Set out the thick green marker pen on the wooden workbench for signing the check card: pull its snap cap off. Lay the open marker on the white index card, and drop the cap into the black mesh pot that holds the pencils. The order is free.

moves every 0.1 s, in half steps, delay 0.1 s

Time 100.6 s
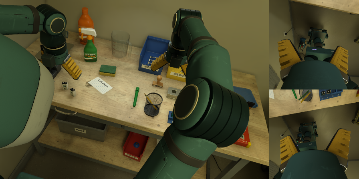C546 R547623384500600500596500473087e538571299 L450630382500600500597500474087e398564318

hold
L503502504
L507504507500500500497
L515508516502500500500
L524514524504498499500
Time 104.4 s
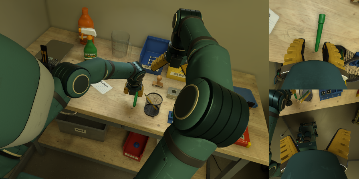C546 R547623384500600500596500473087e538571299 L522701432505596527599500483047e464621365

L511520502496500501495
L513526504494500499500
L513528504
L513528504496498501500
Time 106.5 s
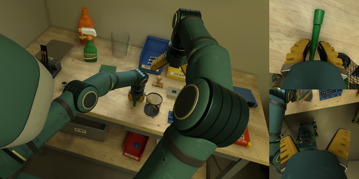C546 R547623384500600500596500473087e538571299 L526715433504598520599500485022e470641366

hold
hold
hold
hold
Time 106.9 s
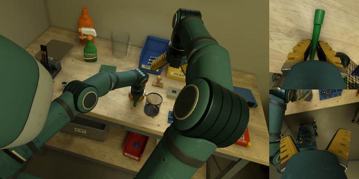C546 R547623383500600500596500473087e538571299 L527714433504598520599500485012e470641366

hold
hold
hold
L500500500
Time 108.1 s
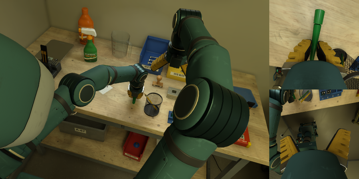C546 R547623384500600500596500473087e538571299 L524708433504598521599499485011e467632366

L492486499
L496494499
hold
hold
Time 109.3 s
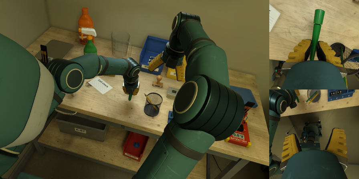C546 R543629390487599502596513475072e539574304 L518699431511597519598492485011e459619367

R467544548507496529492 L466458477495500483500
R467542546507498529500 L467460471495502483500e433444499
R467542544507498531492 L468462469495502483500e431450497
R465542544507498531500 L468462467497500482500e432452495
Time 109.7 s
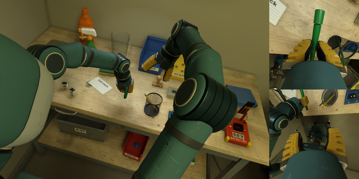C546 R536638400467594506592533477058e543580312 L511691426524596516597479484011e447607367

R461542543507496529492 L470462466495500483500e436454491
R458542539507496529500 L468462467495500483500e435460489
R454546538507498529500 L466462467495502483500
R453550534507498529500 L466464467495502483500
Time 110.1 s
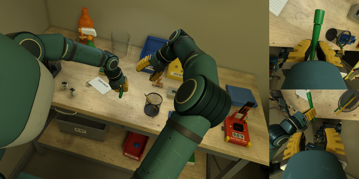C546 R528646409448585509583553482049e546588320 L504683419535592514593467485011e433597365

R451548533507498531500 L468466469495500483500
R454548528507498531500 L470470466495500483500
R454546528507498529500 L474472464497500482500
R451544524507498527500 L476472465497502482500
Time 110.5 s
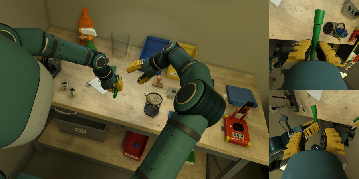C546 R518656415431572512570570486049e550598327 L498676412547588511588455486011e420591362

R451540520506498525500 L476474467495502483500
R458534513505498519500 L481478471496500487500
R465528510504498513500 L486480474498500488500
R475518506 L490486479499500492500
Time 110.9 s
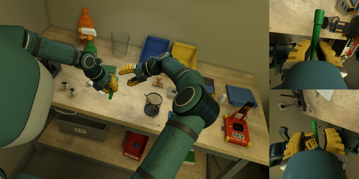C546 R509664419420559513558581490049e552607332 L494671406556582510583445487011e409588359

R484512503501500504500 L492492487497500494500
hold
L500500498
hold
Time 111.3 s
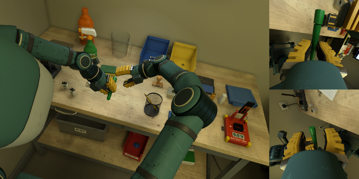C546 R506666420419557513556582490049e552610334 L492669403559580509581442488011e405587358

hold
R492502501500500498497
R484506503
R474510504500500500500
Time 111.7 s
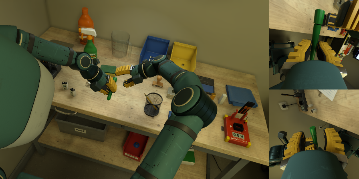C546 R505667420419557513557582490049e552609334 L492670403559581508581442488011e405587358

R470512505500500500492
R470514505
R474514504500500500496
R480514501
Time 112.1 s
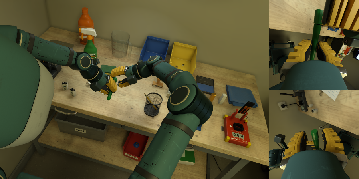C546 R500669421419558513557582490039e550610336 L492670403559581508581442488011e405587358

R484510503
hold
hold
hold
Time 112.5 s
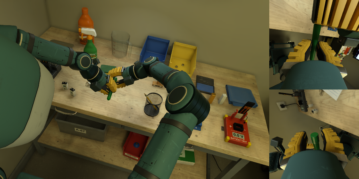C546 R497671422419557513557582490039e549611337 L492670403559581508581442488011e405587358

R500500500500500500485
hold
hold
hold
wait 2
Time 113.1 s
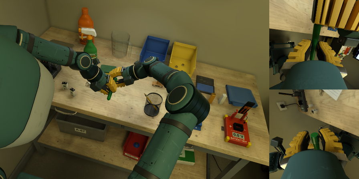C546 R497671422419557513557582490026e548611337 L492670403559581508581442488011e405587358

R500500500500500500474
hold
L500500500
hold
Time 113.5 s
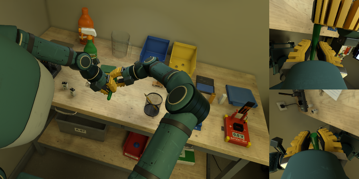C546 R497671422419557513557582490016e548611337 L492669403559581509581442488011e405587358

L500500500
hold
hold
hold
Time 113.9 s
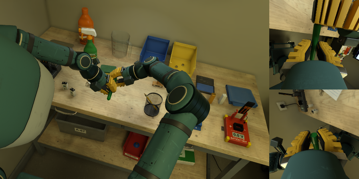C546 R497671422419557513557582490016e548611337 L492669403559581509581443488011e405587358

hold
R500500502
R501500504
R501500506
R502500510
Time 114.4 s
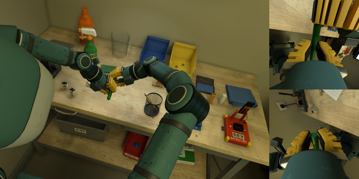C546 R497671422419557513557582490016e548612338 L492669404559581509581442488011e405587358

R502500512
R502500514 L501500496500502500500
R500500510
R500500510 L500500500
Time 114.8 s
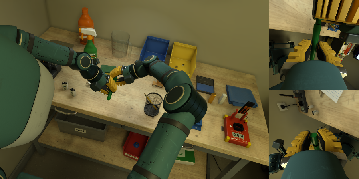C546 R497671424419557513557582490016e547613339 L492669403559581509581442487011e405587358

R502500510
R501500508
R501500508
hold
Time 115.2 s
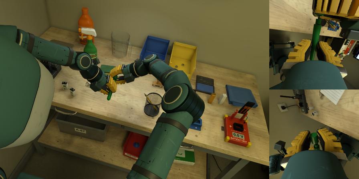C546 R497671426419557513557582490016e546614340 L492669403559581508581442487011e405587358

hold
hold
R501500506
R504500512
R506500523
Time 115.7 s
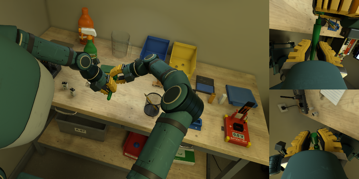C546 R497671427419557513557582490016e546615341 L492669403559581509581442487011e405587358

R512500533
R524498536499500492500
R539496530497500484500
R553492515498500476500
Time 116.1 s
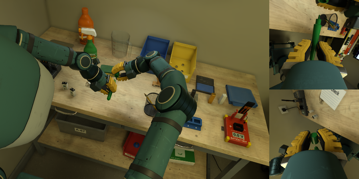C546 R500671433420559513558581490016e543619345 L492669403559581509581442487011e405587358

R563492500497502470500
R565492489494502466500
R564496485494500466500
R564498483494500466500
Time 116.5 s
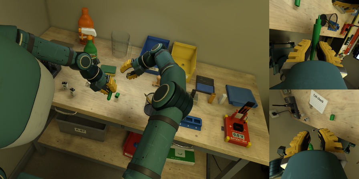C546 R512669433433573511572568487013e540617345 L492669403559581509581442487011e405587358

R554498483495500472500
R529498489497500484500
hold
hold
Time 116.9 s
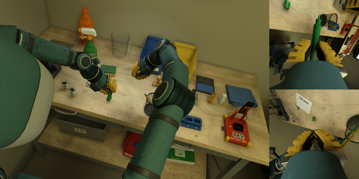C546 R523669430447585509583553486000e540612343 L492669403559581509581442487011e405587358

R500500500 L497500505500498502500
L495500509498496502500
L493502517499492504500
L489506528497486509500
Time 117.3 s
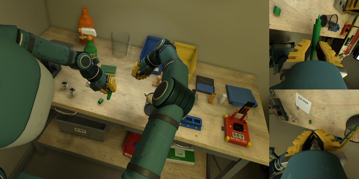C546 R522669430448585509584553486000e539612343 L492669404558581509581443488011e405586358

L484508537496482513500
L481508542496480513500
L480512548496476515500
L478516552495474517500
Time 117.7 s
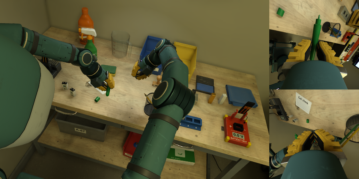C546 R522669430448585509584553486000e539612343 L489671411551585513586449499011e410586357

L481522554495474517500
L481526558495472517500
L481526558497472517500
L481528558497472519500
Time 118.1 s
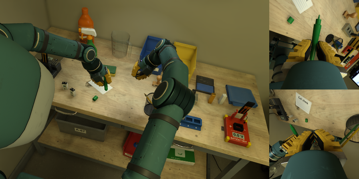C546 R522669430448585509584553486000e539612343 L485675422537591518590460518011e418588360

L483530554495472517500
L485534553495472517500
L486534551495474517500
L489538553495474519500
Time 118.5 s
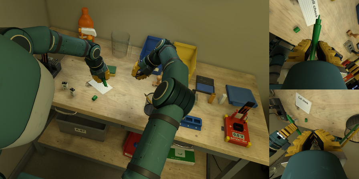C546 R522669430448585509584553486000e539612343 L481681434522595520588471537011e428593363

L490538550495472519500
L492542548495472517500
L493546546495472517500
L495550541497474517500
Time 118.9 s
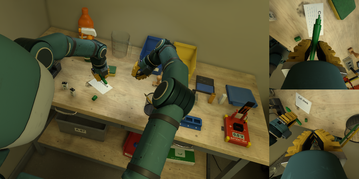C546 R522669430448585509584553486000e539612343 L479689444506598519583484554011e439605369

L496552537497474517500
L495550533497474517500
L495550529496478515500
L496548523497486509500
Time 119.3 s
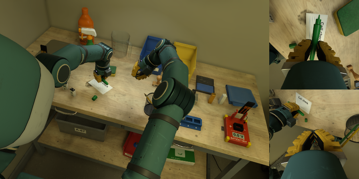C546 R522669430448585509584553486000e539612343 L478699452491598515572496569011e448622373

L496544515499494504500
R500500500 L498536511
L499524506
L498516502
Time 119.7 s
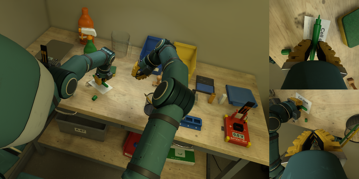C546 R522669430448585509584553486000e539612343 L478708455486598513567500574011e451637376

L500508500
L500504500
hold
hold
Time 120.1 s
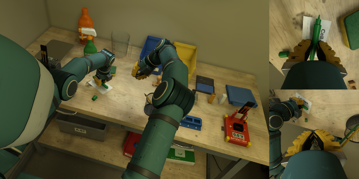C546 R522669430448585509584553486000e539612343 L478710456486598513567500574011e451639376

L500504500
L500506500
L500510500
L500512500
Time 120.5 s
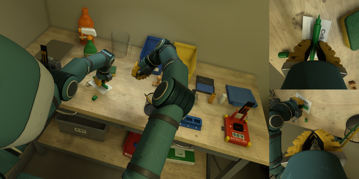C546 R522669430448585509584553486000e539612343 L478711456486598513567500574011e451639376

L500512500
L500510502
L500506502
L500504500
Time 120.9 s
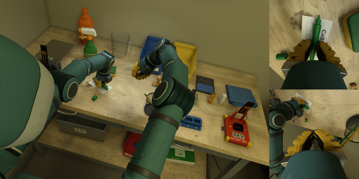C546 R522669430448585509584553486000e539612343 L478713456486598513567500574011e451641376

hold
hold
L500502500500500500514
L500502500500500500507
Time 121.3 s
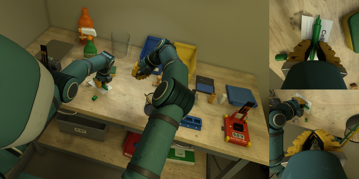C546 R522669430448585509584553486000e539612343 L478714456486598513567500574011e451642376

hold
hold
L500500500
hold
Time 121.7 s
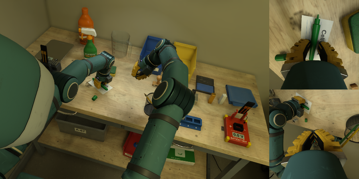C546 R522669430448585509584553486000e539612343 L478714456486598513567500574021e451642376

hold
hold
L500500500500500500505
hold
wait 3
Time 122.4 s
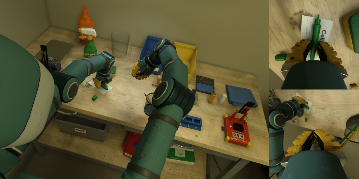C546 R522669430448585509584553486000e539612343 L478714456486598513567500574018e451642376

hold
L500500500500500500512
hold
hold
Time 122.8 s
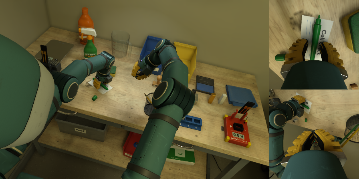C546 R522669430448585509584553486000e539612343 L478714456486598513567500574035e451642376

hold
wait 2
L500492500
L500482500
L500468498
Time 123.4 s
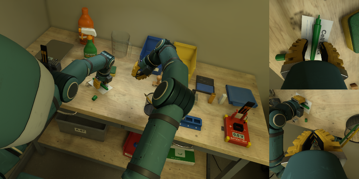C546 R522669430448585509584553486000e539612343 L478713456486598513567500574035e451641376

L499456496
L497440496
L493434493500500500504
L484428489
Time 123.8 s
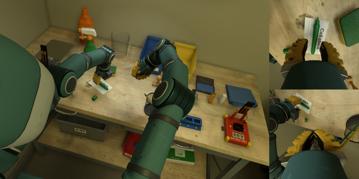C546 R522669430448585509584553486000e539612343 L477703455486598514567499574035e451634375

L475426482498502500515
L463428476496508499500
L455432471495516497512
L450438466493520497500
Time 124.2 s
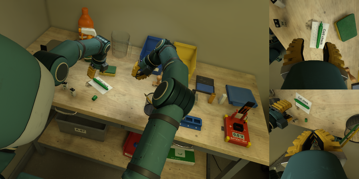C546 R523669430448585509584553486000e539612343 L471688451487598513570500571058e446617372

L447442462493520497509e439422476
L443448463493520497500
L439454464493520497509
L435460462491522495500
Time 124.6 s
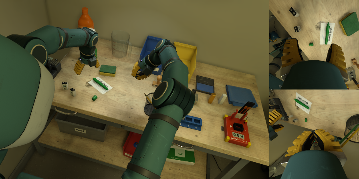C546 R522669430448585509584553486000e539612343 L460677444491599511580501560077e434600367

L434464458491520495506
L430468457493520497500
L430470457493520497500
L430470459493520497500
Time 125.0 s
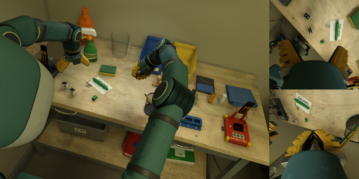C546 R522669430448585509584553486000e539612343 L446670435495600508588501548087e422589361

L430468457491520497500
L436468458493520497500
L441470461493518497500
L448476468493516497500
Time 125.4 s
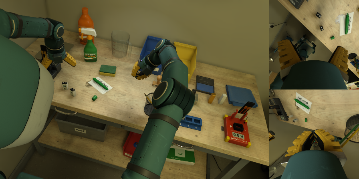C546 R522669430448585509584553486000e539612343 L432663427498600504594500534087e410582353

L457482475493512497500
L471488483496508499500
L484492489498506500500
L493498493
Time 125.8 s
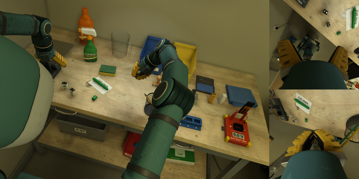C546 R522669430448585509584553486000e539612343 L424659422500600501596500527087e403578348

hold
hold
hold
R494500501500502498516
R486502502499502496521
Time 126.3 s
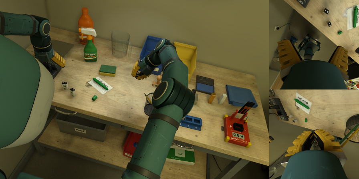C546 R522669430448585509584553486000e539612343 L424659422500600500597500526087e403578347

R472504501497504494500
R461504498496508490529 L498500500
R451504500496510487500
R443506499493512485509
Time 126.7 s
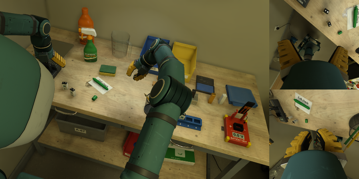C546 R517670430452587509585549482028e536610343 L424659422500600500597500526087e403578347

R435512501493514483500
R433516501493514483507 L500500502
R431518501493514483500
R433522501493514481500
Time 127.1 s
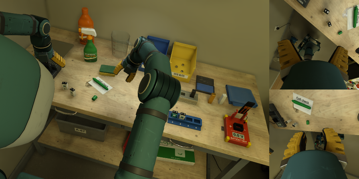C546 R505672431463592509588538472047e527605344 L424659422500600500597500526087e403578347

R433528501493514481500
R435534501493514481500
R441536500493514481500
R445538499493514481500
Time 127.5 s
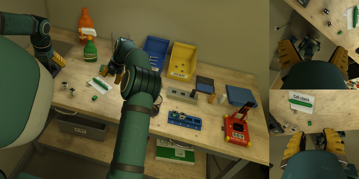C546 R491677431476597507589525461047e514605347 L424659422500600500597500526087e403578347

R449542500493514483500
R450550502493514481500
R455556499495514481500
R459560497495512483500
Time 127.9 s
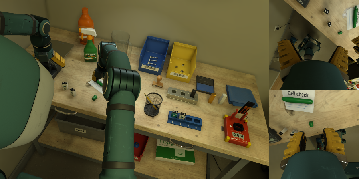C546 R480686431489599503587511451047e501611351 L424659422500600500597500526087e403578347

R467562497496510487500
R474562500497506492500
R484556503
R490544502
